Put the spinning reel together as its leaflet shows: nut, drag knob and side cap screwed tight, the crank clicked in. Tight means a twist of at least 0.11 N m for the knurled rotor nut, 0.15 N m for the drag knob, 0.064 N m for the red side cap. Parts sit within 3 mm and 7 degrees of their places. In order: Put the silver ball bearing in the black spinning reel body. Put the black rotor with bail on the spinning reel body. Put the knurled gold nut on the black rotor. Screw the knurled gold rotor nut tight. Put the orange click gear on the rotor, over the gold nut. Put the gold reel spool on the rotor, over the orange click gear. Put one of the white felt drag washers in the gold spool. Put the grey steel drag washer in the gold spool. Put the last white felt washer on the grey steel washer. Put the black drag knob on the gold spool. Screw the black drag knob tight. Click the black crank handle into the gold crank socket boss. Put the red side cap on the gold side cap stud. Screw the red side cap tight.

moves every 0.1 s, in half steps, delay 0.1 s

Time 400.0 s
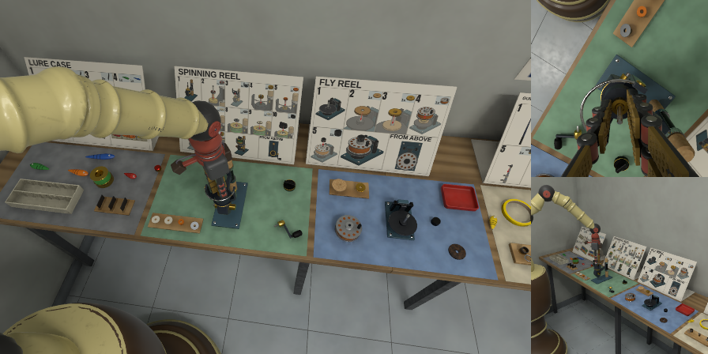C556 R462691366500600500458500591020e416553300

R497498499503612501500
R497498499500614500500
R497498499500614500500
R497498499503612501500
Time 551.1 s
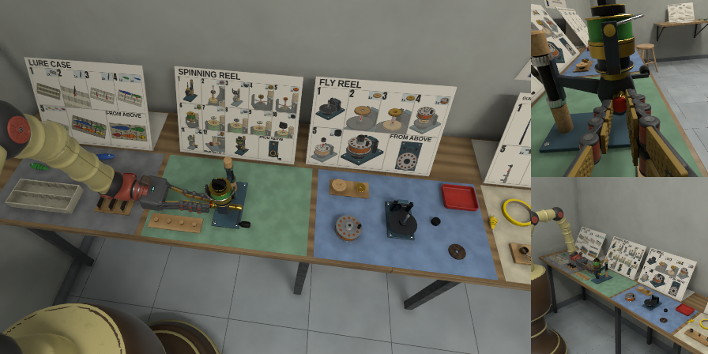C556 R447712366597520488486513402016e381598339

R508500498610524488500
R510500497610524488500
R509500495610522488490
R508500493608522488500
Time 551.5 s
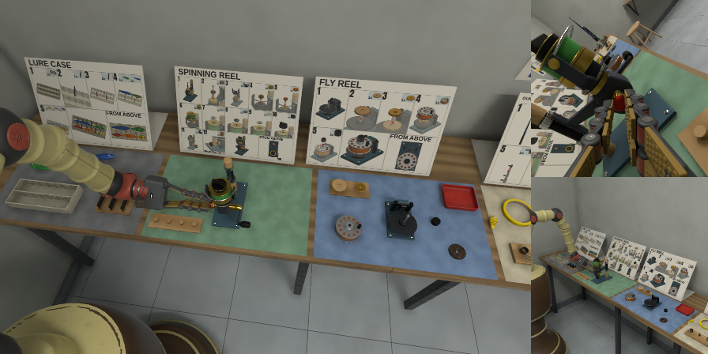C556 R447712367597520488477580444014e381599337

R508500493608524490517
R508502493610524490500
R508504493604522490500
R506508494576516494500
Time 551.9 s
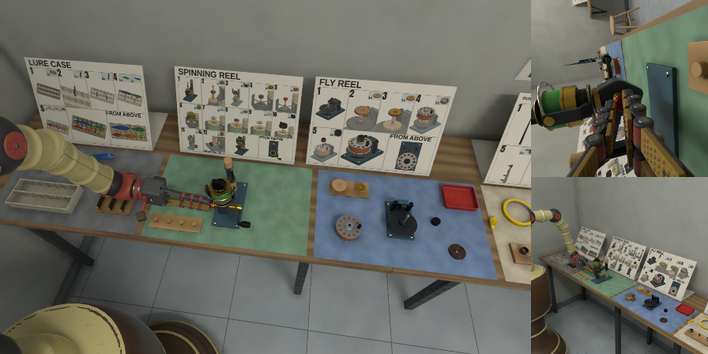C556 R447711366597520489483596521011e381600333

R510504497543510497500
R511500496509502501500
R508498498480496504500
R501496497442488508500
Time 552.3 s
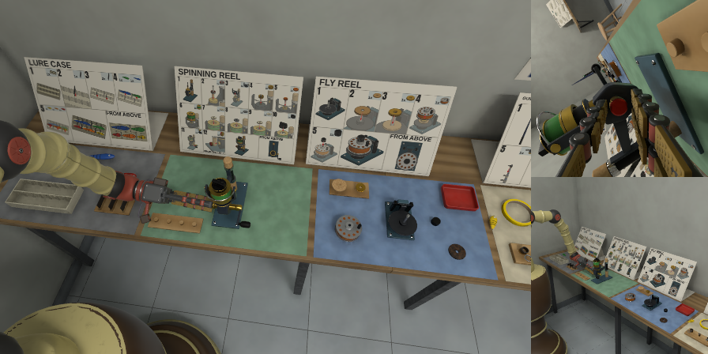C556 R449713366597521488486589543031e382602331

R497496499411480510500
R497498499395478513500
R500496500393478514500
R501498497393476514500
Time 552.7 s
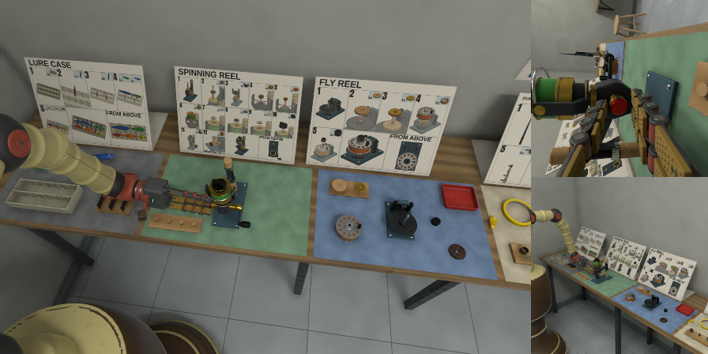C556 R448713366597521488477595480031e382600334

R501496497392476512500
R499498498390476512500
R498498501390478512500
R499498498392478512500
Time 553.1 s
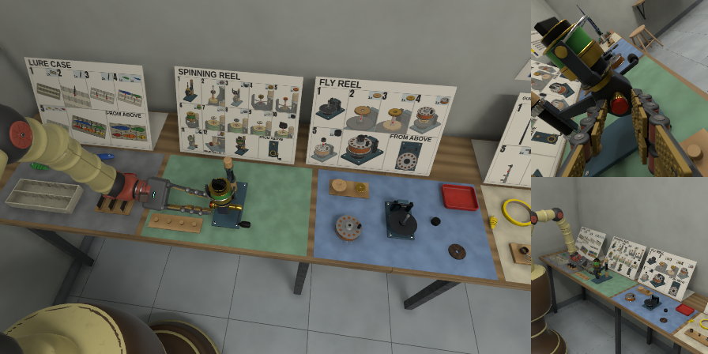C556 R448713366597521488479549415031e382599337

R499496498393476513500
R501496497393476513500
R499496498392476512500
R499498498392478512500
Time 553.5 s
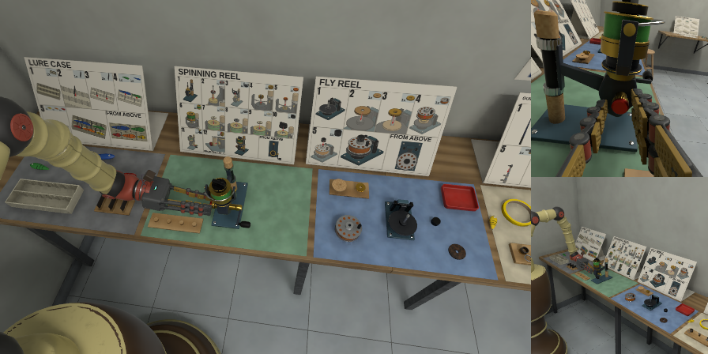C556 R448713366597521489495473404031e382597340

R499496498392478512500
R501498497393478513500
R501498497391476514500
R499496498391476514500
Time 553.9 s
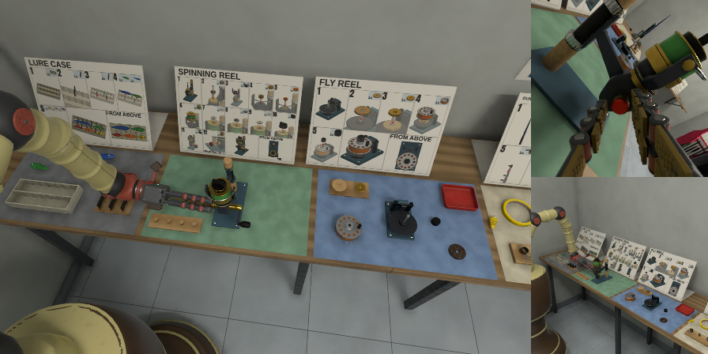C556 R448713366597521488513413452031e382597343

R499496498392476512483
R499496498392476512500
R499498498399478512500
R499498498425484509500
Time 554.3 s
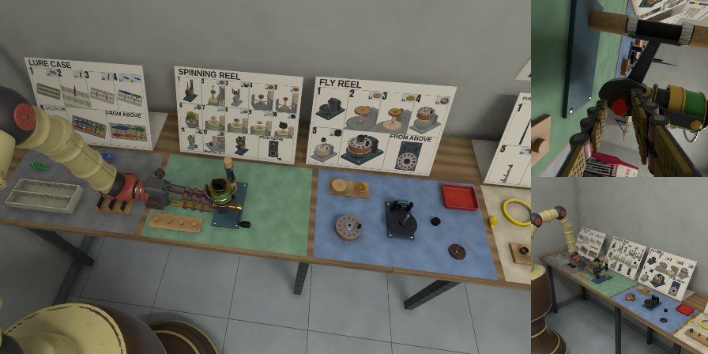C556 R448712366597521489523407530029e382596345

R499498498456492506500
R499498498480496502500
hold
R499498498500500500491
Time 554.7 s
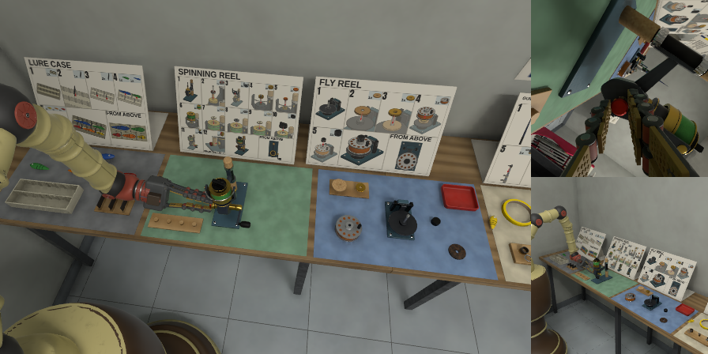C556 R448712366597521488524421557021e382596346

hold
hold
hold
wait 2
R499498498513502500500
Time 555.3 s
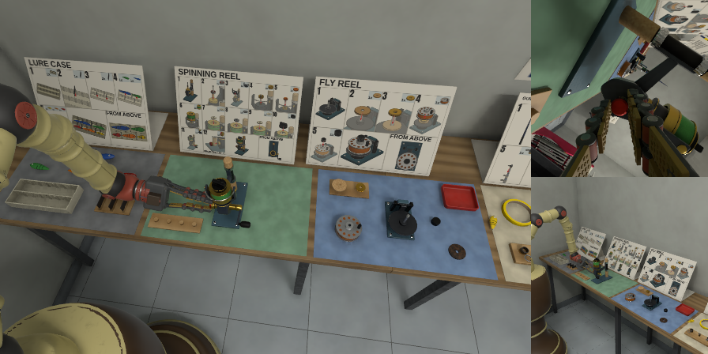C556 R448712366597521488524421556021e382596346

R499496498528506497500
R499496498561514493500
R499496498590520492500
R499496498606522489500
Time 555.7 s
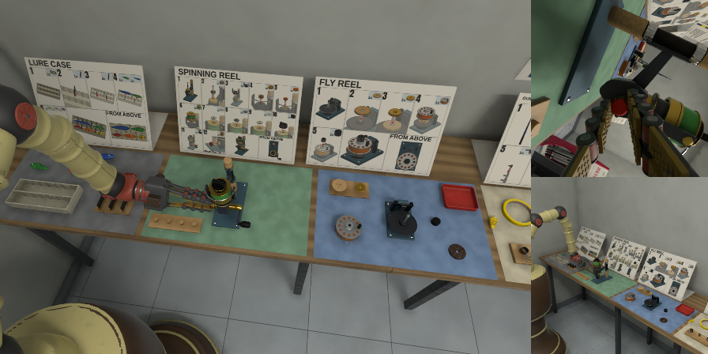C556 R448712366597520488523410537021e382597346

R499498496608522488500
R499498496610524488500
R499498496610524488500
R499498498608524488500
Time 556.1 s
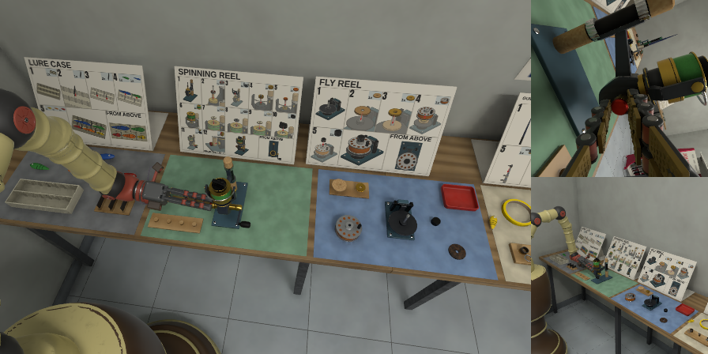C556 R449712366597521489514410460021e382597343

R499498498608524488500
R499498498608524488500
R499498498610524488500
R501498497610524488500
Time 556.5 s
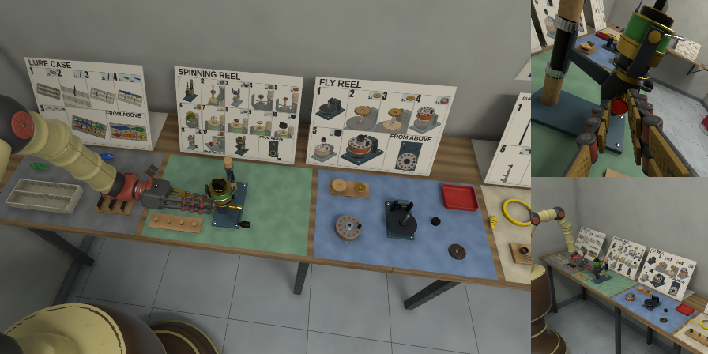C556 R448712366597521489497465406021e382597341

R501498497608524488500
R501498497608524488500
R501498497610524488500
R501498497610524488500
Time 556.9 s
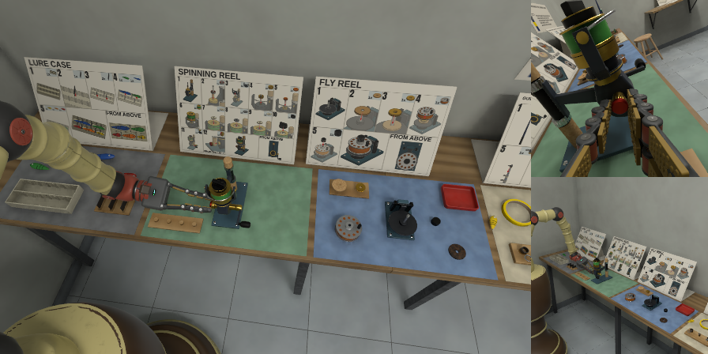C556 R448712366597521489481542411021e382598338

R501498497608524488500
R501498497608524490500
R501498497608524490514
R501498497608524488510
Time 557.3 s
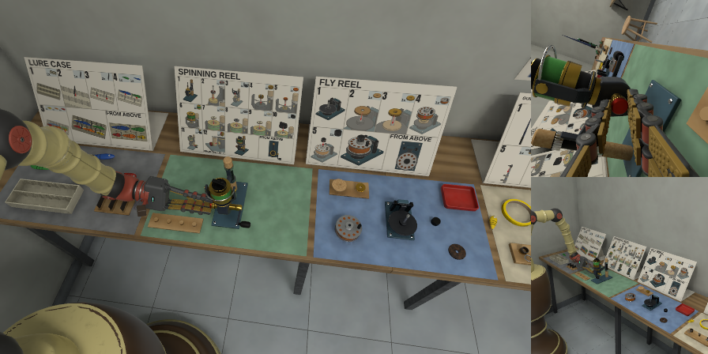C556 R448712366597520489477593471021e382600335

R503498497603522488500
R503500497577516492500
R503500497543508497500
R502498499508502499500
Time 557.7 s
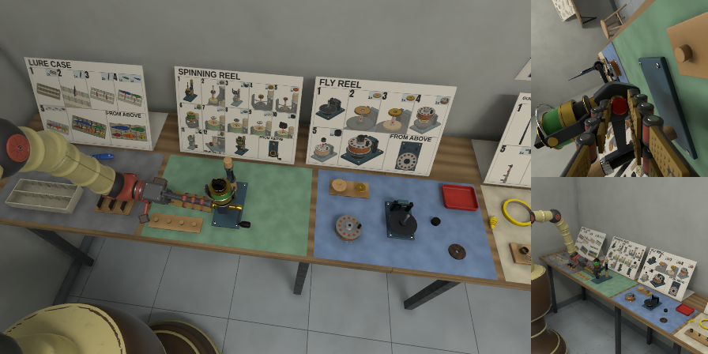C556 R448712366597521488486590541025e382601332

R500496500480496502500
R498496501441488506500
R499496498409480510500e499498511
R499496498395478513500
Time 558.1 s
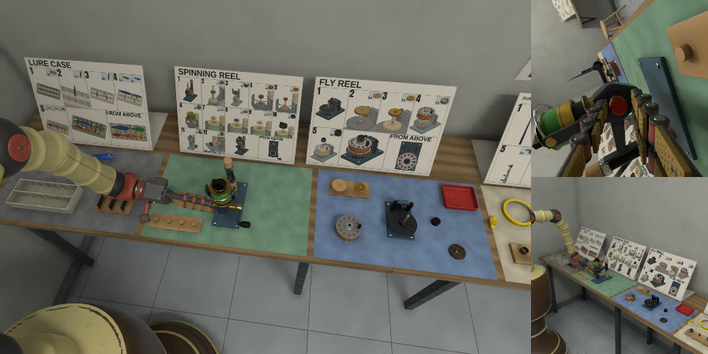C556 R448713366597521488483594528031e382601333

R501496496393478513500
R499498498393476513500
R500498500393476513500
R499498498390476512500
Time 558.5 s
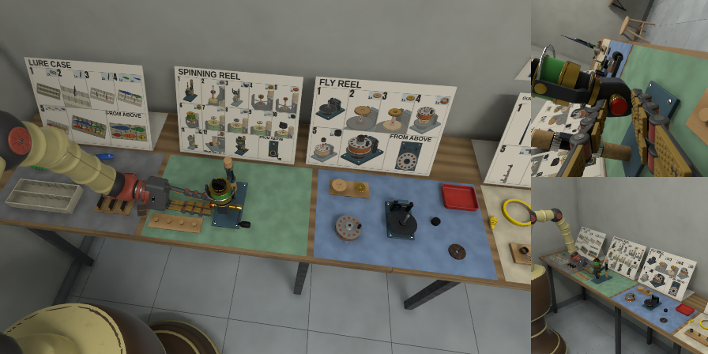C556 R448712366597521488476584452031e382599335

R499496498390478512500
R499496498392478512500
R499496498393476513500
R501498497393476513500
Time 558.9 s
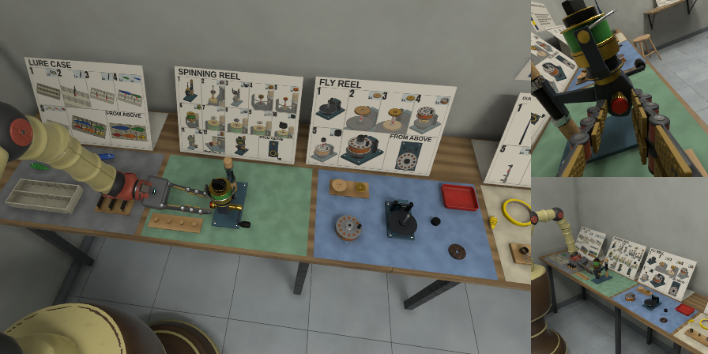C556 R448712366597521488483522404031e382598339

R501496497392476512500
R499498498392476512500
R499498498392478512500
R499498498392478512500
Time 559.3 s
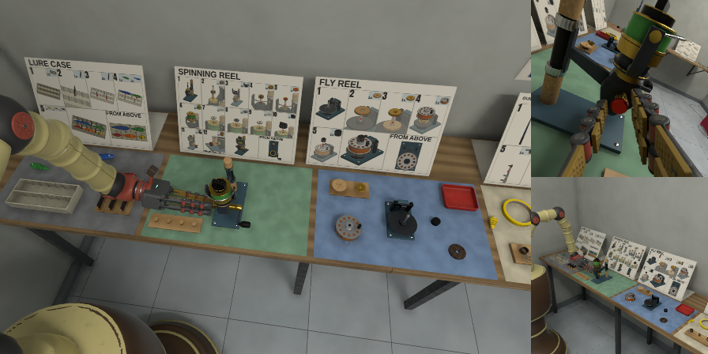C556 R448712366597521489502446416031e382597341

R499496498393478513500
R499496498391476514500
R499496498391476514483
R501498497392476512500
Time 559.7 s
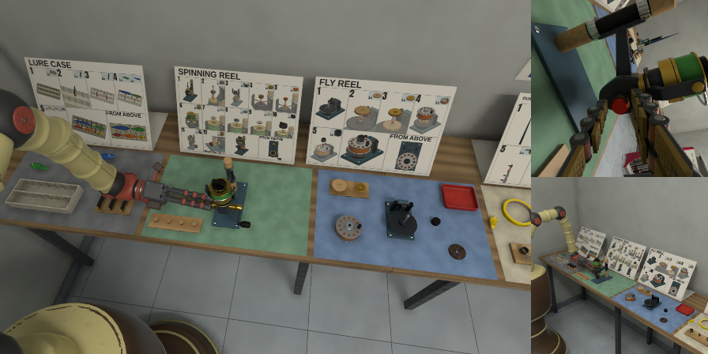C556 R448712366597521488518404480031e382596344

R499496498399478512500
R499496498425484509500
R499496498456490506500
R501498497480496502500
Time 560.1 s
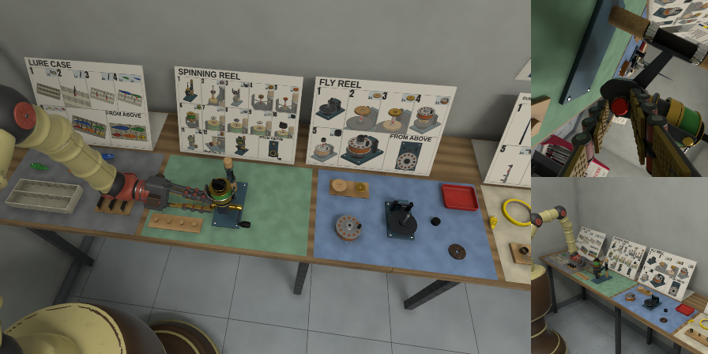C556 R448712366597521488524416549024e382596346

hold
hold
R499498498512502498492
R499498498530506497500
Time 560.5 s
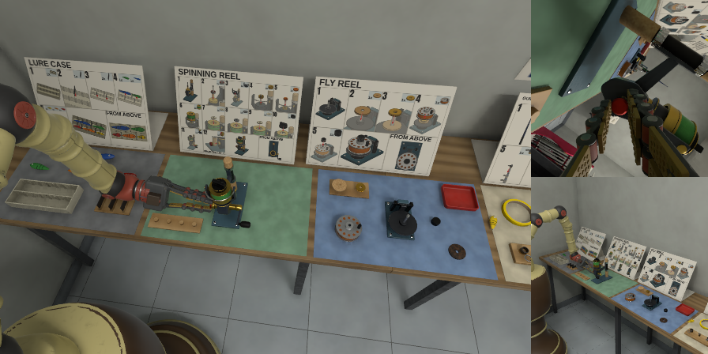C556 R448712366597521488524421557021e382596346

R499498498563514492500
R499498498591520490500
R499498498606524489500
R499498498608524488500
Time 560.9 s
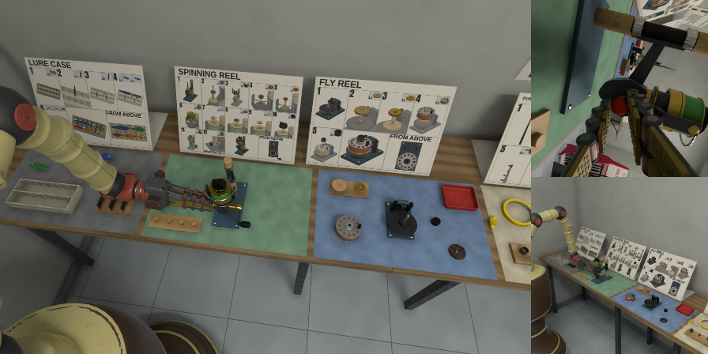C556 R448712366597520489522404519021e382597345

R501498497608524488500
R501498497610522488500
R501498497610524488500
R501498497609524486500
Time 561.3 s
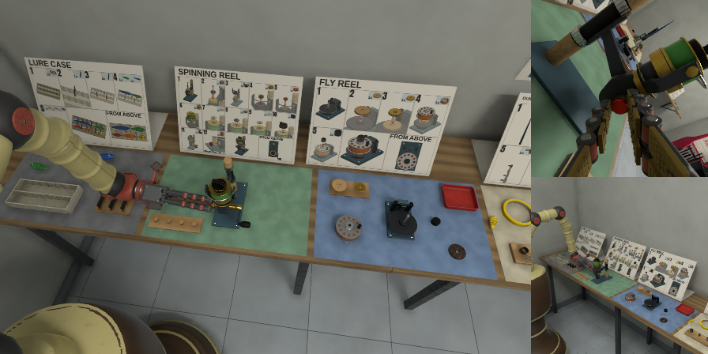C556 R448712366597521489511419442021e382597343

R501498497607524487500
R499498498608524488500
R499498498610524488500
R501498497610524488500
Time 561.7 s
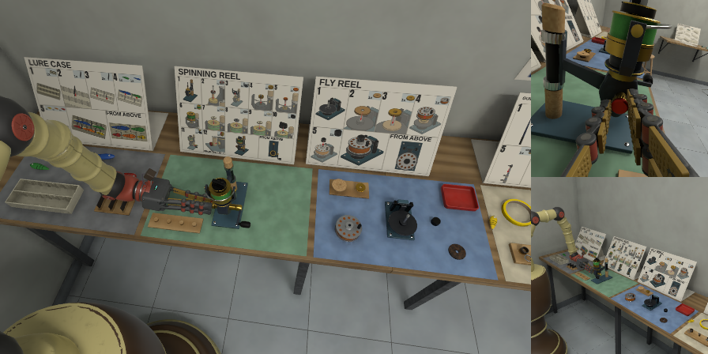C556 R448712366597520489492484402021e382598340

R501498497608524488500
R501498497608524490500
R501498497610524488500
R501498497610524488500
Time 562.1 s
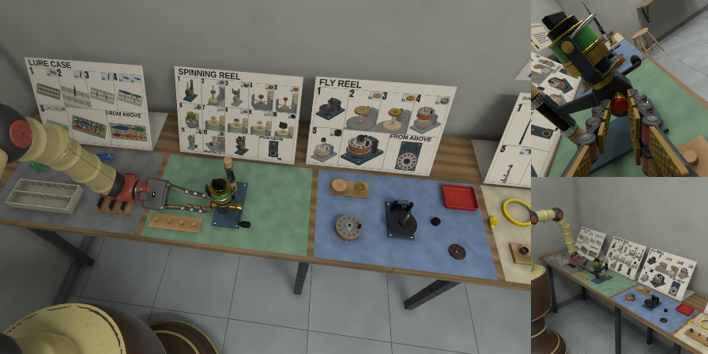C556 R448712366597520489479559422021e382599337

R502498499608524488500
R504500499608524490514
R504500499610522488511
R504500499603520488500
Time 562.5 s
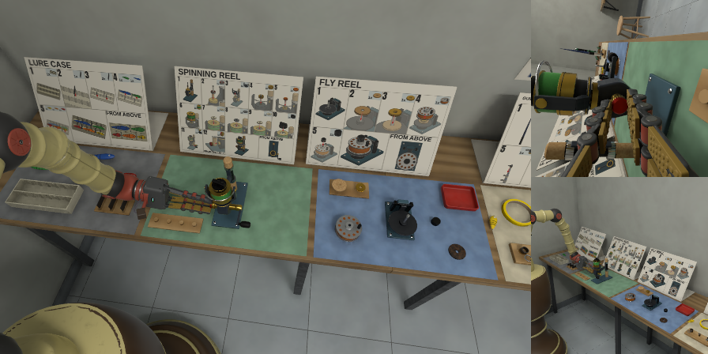C556 R448712366597520488478597491019e382600334

R504500499575516493500
R503496497543510497500
R501496497510502499500
R499496498480494502500
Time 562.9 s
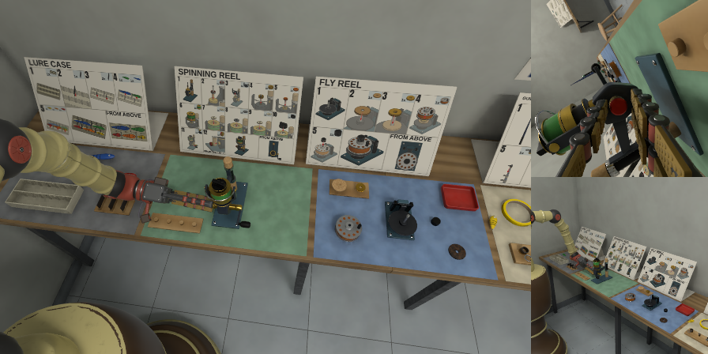C556 R449713366597521488487588546031e382601332

R499496498444486508500
R499496498413482511500
R499498498399480512500
R500498500397478512500
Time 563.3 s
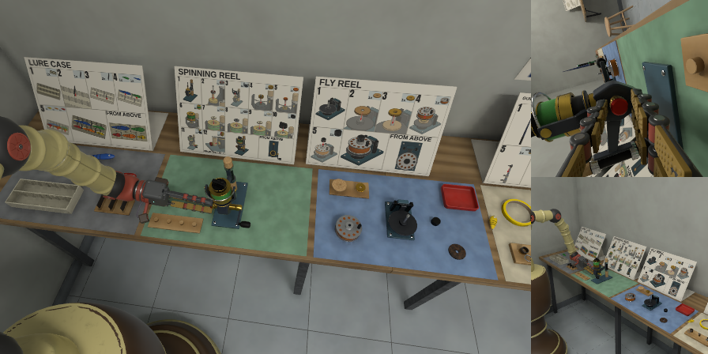C556 R449712366597521488480597511031e382600333

R499498498397478512500
R499496498397478512500
R499496498397478512500
R499496498397478512500
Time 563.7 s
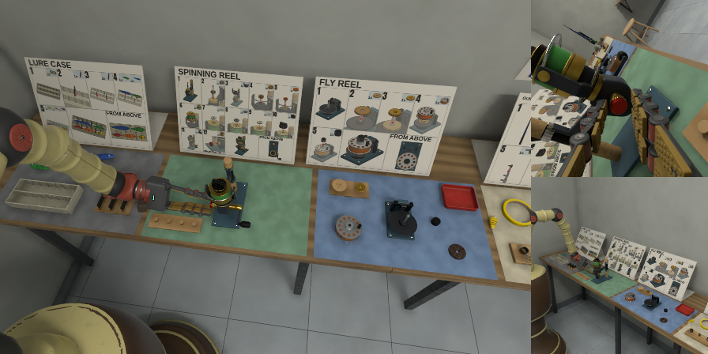C556 R449713366597521488476576439031e382599337

R501498497397478512500
R499498498397478512500
R499498498397478512500
R499496498397476512500
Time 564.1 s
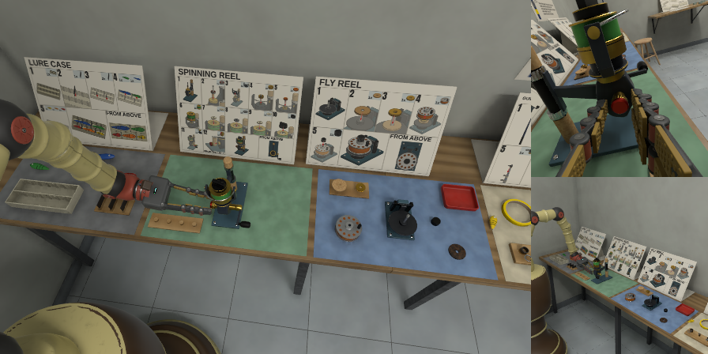C556 R449713366597521488485511402031e382598340

R501496497397476512500
R499496498399478512500
R499498498397478512500
R499498498397478512483
